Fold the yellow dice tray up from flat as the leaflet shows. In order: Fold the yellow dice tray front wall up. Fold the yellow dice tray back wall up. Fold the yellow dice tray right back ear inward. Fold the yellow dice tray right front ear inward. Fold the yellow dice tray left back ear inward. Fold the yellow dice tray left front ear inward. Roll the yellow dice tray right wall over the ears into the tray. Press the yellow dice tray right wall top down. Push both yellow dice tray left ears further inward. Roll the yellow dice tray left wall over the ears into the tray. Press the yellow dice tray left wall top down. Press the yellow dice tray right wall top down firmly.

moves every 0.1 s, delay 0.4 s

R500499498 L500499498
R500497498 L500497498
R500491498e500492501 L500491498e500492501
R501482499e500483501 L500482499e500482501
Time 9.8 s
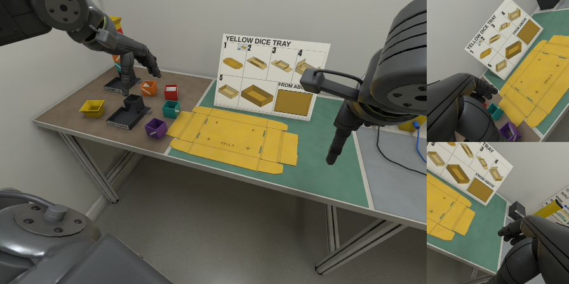C546 R552561310500600500552500585081t513490603i518589604m503589605r489590602l476588586e599509241 L459560355500600500448500415081t513510603i518411604m503410605r489410602l476412586e391526285 E532545

R501473499e500474500 L501472499e500474501
R501466498e499470499 L501465498e501471502
R500466498e499470499 L501466498e501471502
R500468498e500471500 L500468498e500472501
R500470499e500472501 L500469499e500472501
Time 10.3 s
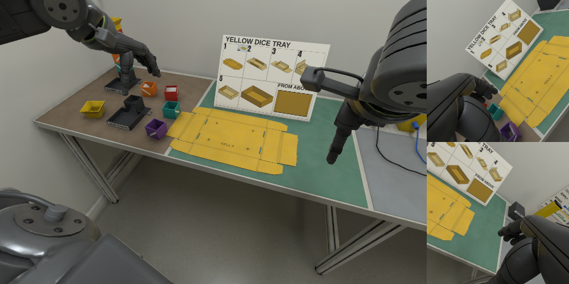C546 R551561310500600500552500585081t513490603i518589604m503589605r489590602l476588586e598508240 L459560355500600500448500415081t513510603i518411604m503410605r489410602l476412586e391525285 E532545

R500471499e500472501 L500471499e500472501
R500473499e500472501 L500472499e500472501
R501478498e501474502 L501478498e500473500
R501486498 L501485498
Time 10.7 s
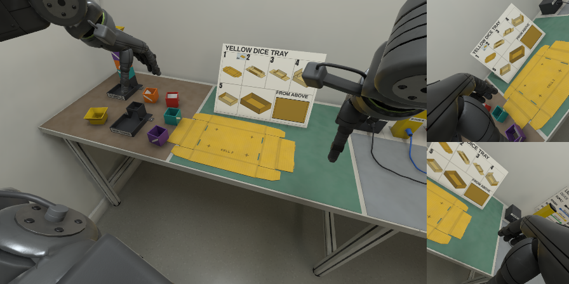C546 R552560310500600500552500585081t513490603i518589604m503589605r489590602l476588586e598509240 L459559355500600500448500415081t513510603i518411604m503410605r489410602l476412586e391526285 E532545

hold
L500497498
hold
hold
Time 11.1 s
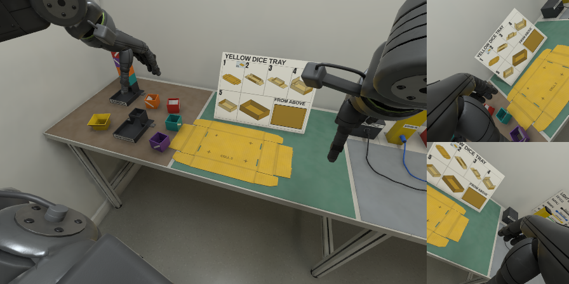C546 R551560310500600500552500585081t513490603i518589604m503589605r489590602l476588586e598509240 L459559355500600500448500415081t513510603i518411604m503410605r489410602l476412586e391526285 E532545

hold
R500499498 B501500501
B506503505
B517508513
B529515522
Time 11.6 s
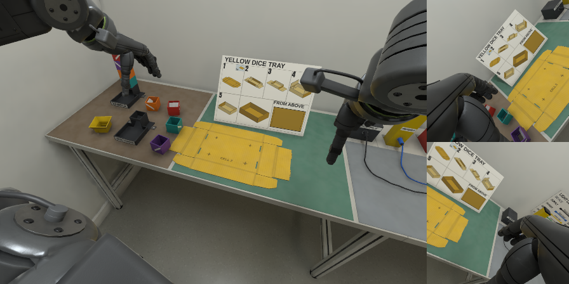C546 R552561310500600500552500585081t513490603i518589604m503589605r489590602l476588586e599509240 L459560355500600500448500415081t513510603i518411604m503410605r489410602l476412586e391526285 E532545

B540520531
B547524536
B550526539
B550526540
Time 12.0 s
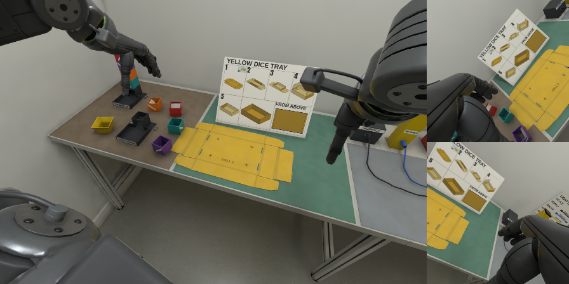C545 R552561311500600500552500585081t513490603i518589604m503589605r489590602l476588586e598509243 L459560355500600501448501415081t513510603i518411604m503410605r489410602l476412586e391526288 E532545

B547524538
B541521532
B533516525
B522511517
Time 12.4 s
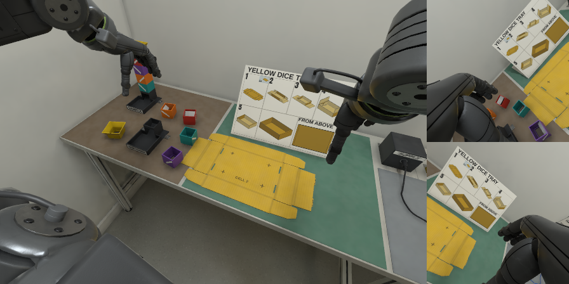C546 R551561310500600499552500585081t513490603i518589604m503589605r489590602l476588586e598509240 L459561355500600500448500415081t513510603i518411604m503410605r489410602l476412586e391526285 E532545

hold
hold
hold
hold
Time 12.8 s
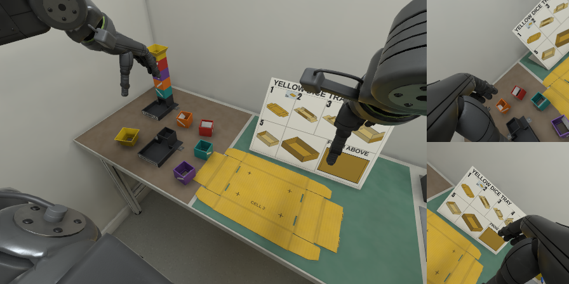C546 R551561309500600499552500585081t513490603i518589604m503589605r489590602l476588586e599509239 L459561354500600500448500415081t513510603i518411604m503410605r489410602l476412586e391526283 E532545

hold
hold
hold
hold
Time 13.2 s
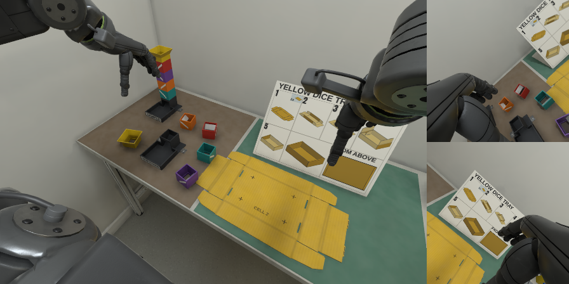C545 R551561309500600500552500585081t513490603i518589604m503589605r489590602l476588586e599509240 L459560354500600501448500415081t513510603i518411604m503410605r489410602l476412586e391526285 E532545

hold
hold
hold
hold
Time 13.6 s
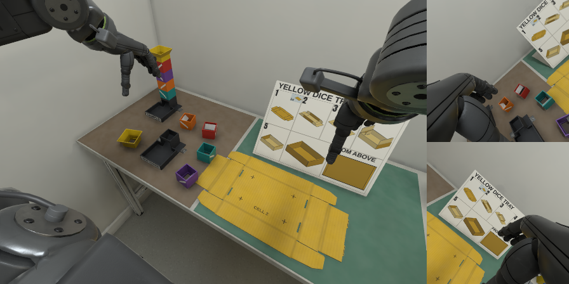C546 R551561310500600499552501585081t513490603i518589604m503589605r489590602l476588586e598509240 L459561355500600500448500415081t513510603i518411604m503410605r489410602l476412586e391526284 E532545

hold
hold
E491503
E468512
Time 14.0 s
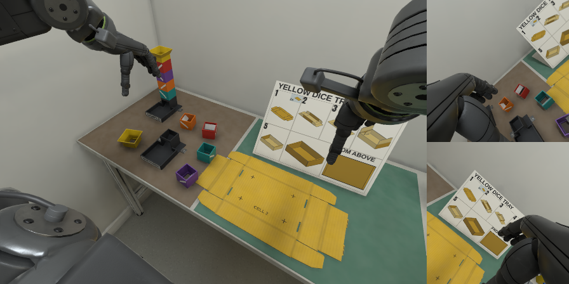C545 R552561310500600500552500585081t513490603i518589604m503589605r489590602l476588586e598509241 L459560355500600500448500415081t513510603i518411604m503410605r489410602l476412586e391526285 E532545

E436524
E409535
E397539
E407535
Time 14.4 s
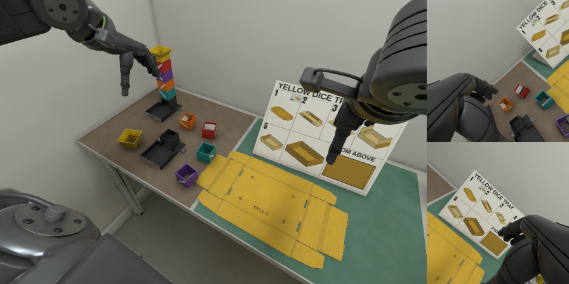C546 R551561310500600500552500586081t513490603i518589604m503589605r489590602l476588586e598509241 L458560354500600500449500414081t513510603i518411604m503410605r489410602l476412586e391526284 E531546

E436524
hold
hold
hold
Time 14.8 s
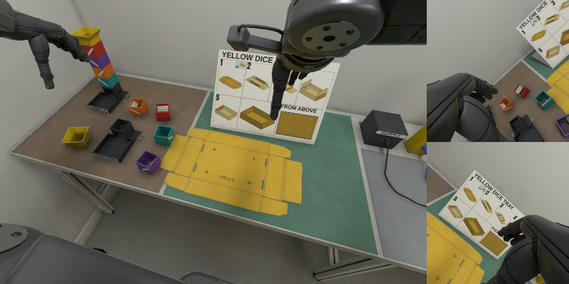C553 R523559324500600500522500598081t513490603i518589604m503589605r489590602l476588586e589507273 L420558336500600500478500402081t513510603i518411604m503410605r489410602l476412586e379523248 E513553

hold
hold
hold
hold
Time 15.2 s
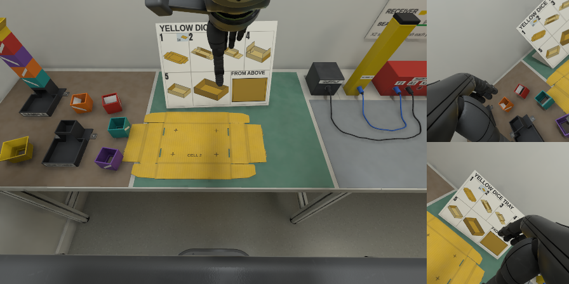C557 R502557327500600500500500600081t513490603i518589604m503589605r489590602l476588586e578505293 L399556317500600500500500400081t513510603i518411604m503410605r489410602l476412586e378522223 E500557

Rm500497500
Ri498500500m500480498r500487501l500496502
Ri496500500m501457483r500463494l502476506
Ri496500500m502453463r502447471l505451493
Ri497500500m501470463r502459456l506450469
Rm501489477r502483463l504471462
Rr501497483l501493471
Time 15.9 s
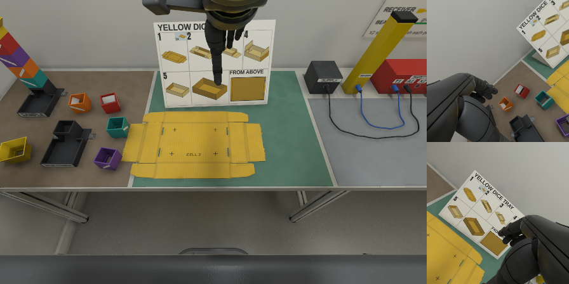C557 R501557327500600500500500600081t513490603i517589604m503577604r489582603l476585587e578505293 L399556317500600500501500400081t513510603i518411604m503410605r489410602l476412586e378522222 E500557

Rm500499495
Rt500501500r500499496l500501495
R502504501i500499500r500500496e499498499 L506505500500503500500
R504510503499500500500e499495497 L511512502500506500500
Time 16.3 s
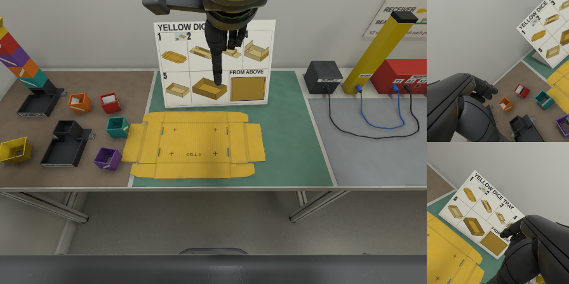C557 R501557327500600500500500600061t513489603i513589604m505537566r491534560l482532558e578505293 L399556317500600500501500400081t513510603i518411604m503410605r489410602l476412586e378522222 E500557

R507520507498500500500t500501501i500498501e498493495 L520522505500512500500
R510529511497500500500t500503501i500497501e498492494 L527531508500516500500
R512535514497500500500e495492495 L532537510500520500500
R512537516497500500500t500501501i500496501e495497499 L534541510501521500500
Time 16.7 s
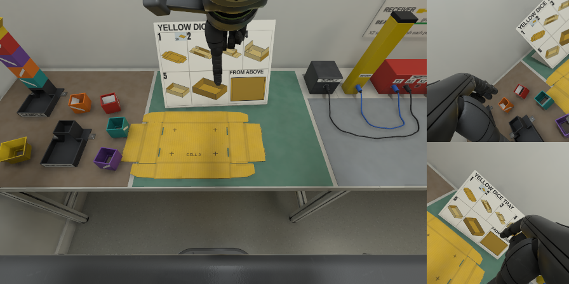C557 R501558328500600500500500600059t513491603i513588604m505536562r492534556l482533550e577505293 L399557317500600500499500400081t513510603i518411604m503410605r489410602l476412586e378522222 E500557

R512537516497500500500t500501500 L536542510501522500500
R512537517497500500500t500507502i500491502m500500499r500500499 L537543510501522500500
R513538516496500501500t500504500i500498500m500500501r499500500e502518513 L537542511500522500500
R514538516t500507501i500494501m501500500r500500499 L536542512500522499500
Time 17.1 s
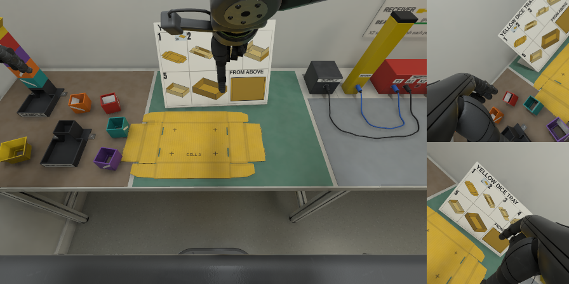C557 R503565331501600497500503600056t513492604i513585605m505536562r492534555l482533550e577503291 L406565319499600500485500401081t513510603i518411604m503410605r489410602l476412586e375527227 E500557

R514538515497500500500t500498499i500504499m500500501r500500501 L535542513500522499500
R513537515497500500500t500500498i500499495 L535542512500522499500
R512538515496500500500t500503496i500499496 L536542511501522500500
R512539516t500511501i500491501m500500499r500500499l501500499 L538543511501522500500
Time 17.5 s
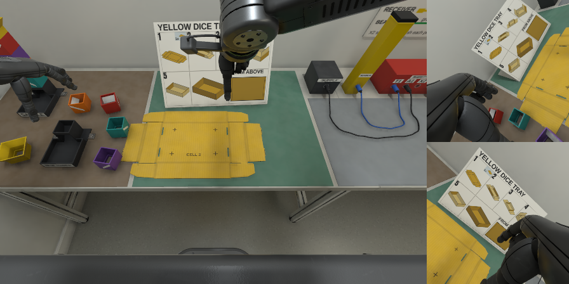C557 R507577336501600493500507600047t513497605i513579607m505536562r492534555l482533550e576505294 L417578323499600500462500408081t513510603i518411604m503410605r489410602l476412586e372539237 E500557

R513540517497500500500t499501498i499500497m501500500r500500499l501500500e499524514 L539542511501522500500
R513540516497500500500t500501494i500498494r500501500 L539541511500522500500
R513540515497500500500t500499493i500501493r500500501e503531513 L538540510500522500500
R513539515497500500500t500502493i500499494m499500500 L537540510501522500500
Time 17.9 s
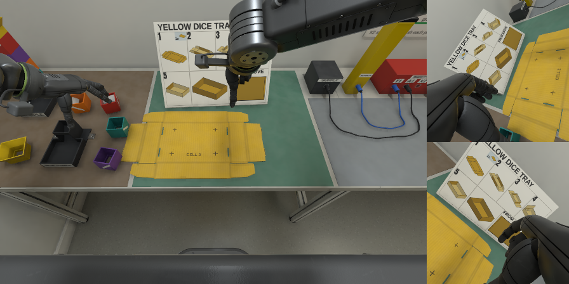C557 R510589341500599489500511599045t513499604i513577603m505536563r492534556l482533550e577512298 L427592327500600500441500419081t513510603i518411604m503410605r489410602l476412586e373562248 E500557

R513539515497500500500t500504497i500499500m499500500 L537541510501522500500
R513538516497500500500t500509500i500491499m500500498r500500498l500500499 L536542511501522500500e527527527
R513538515497500500500t500502496i500497495m500501500r500500499l500500501e502533510 L535543511501522500500
R512538515497500501500t500502499i500497499l500499500e504539509 L534543511501522500500
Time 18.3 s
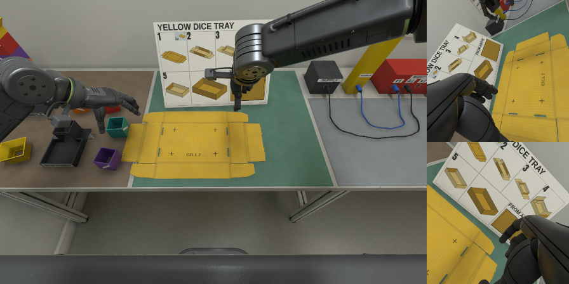C557 R514603347501599485500515599039t513504598i513574598m506536562r492534556l482533550e577520302 L440607331500600500422500438081t513510603i518411604m503410605r489410602l476412586e380578258 E500557

R512539515497500501500t500495499i500504499m500500501r500500501l500500501 L535543511500522500500
R513540516497500500500t500501497i500498498 L535542511500522500500e531514530
R513539517497500500500i500498496 L536542512501522500500
R512539516497500500500 L535541512501521500500
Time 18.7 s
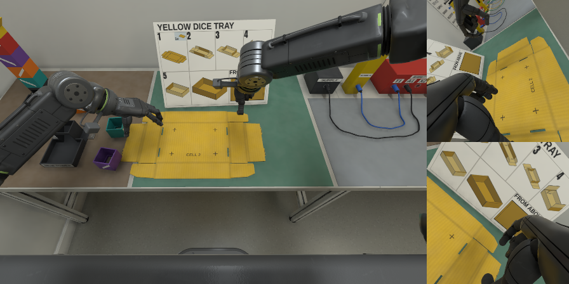C558 R518614351501598481499519598029t513510596i513568596m505537561r492534555l482533549e578530305 L450619335500600500410500456081t513510603i518411604m503410605r489410602l476412586e388587266 E500557

R510534514497500500500t500504498i500498499 L532537510501519500500
R508528511t500506499i501495499m500500499r500500499l500500499 L526530507501516500500
R505518507t500501500i500499500m499500500r500501500l500500499 L518519504
Rt500501500i500499500m500500501r500501500 L510510501501506500500
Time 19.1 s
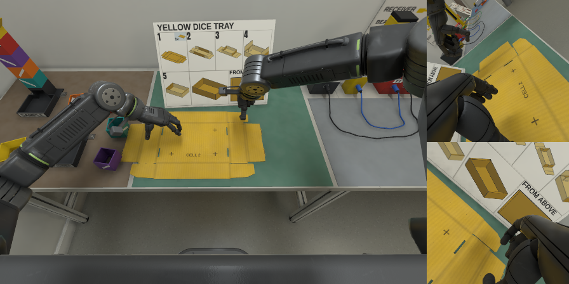C558 R522628357501597476499524597029t513510592i513567592m505537562r492534556l482533550e578541307 L462634339501600500402501482081t513510603i518411604m503410605r489410602l476412586e397593274 E500557

Rt500499500i500501500m500500501r500500501
Rl500500501
hold
hold
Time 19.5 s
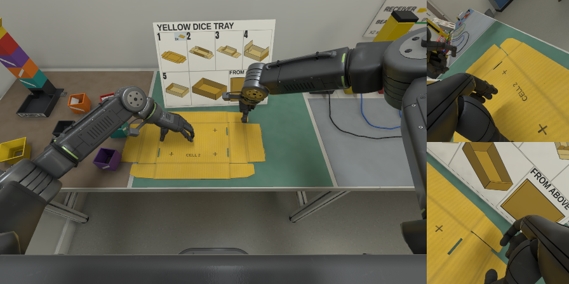C558 R524637361500597474499526597024t513514591i513565591m505537562r492534555l482533550e576548308 L469644342501600500400501498081t513510603i518411604m503410605r489410602l476412586e407597281 E500557

Rr500500499
hold
R501499498 L500498498
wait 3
L501506503500499501500
